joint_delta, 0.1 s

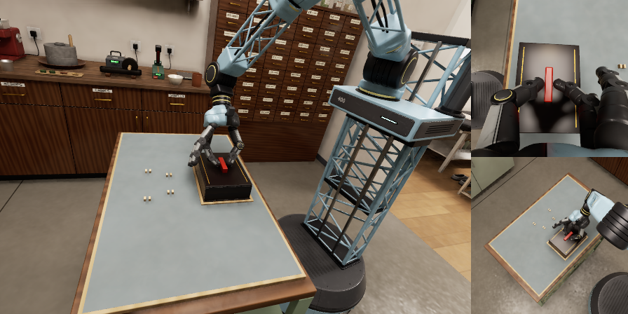R joints -15 58 -40 110 84 70 -69, 681 -15 96, 12 58 -81, 98 -19 1, 16, tips 0 -22 175, 30 95 176, 0 17 177, -30 95 176. Torso joints 650. Camera 1006 586 497, -46 -74 -49, -88 44 16

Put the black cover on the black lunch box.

R500498499500498500501502t500499500i500500500m500501500r500500500
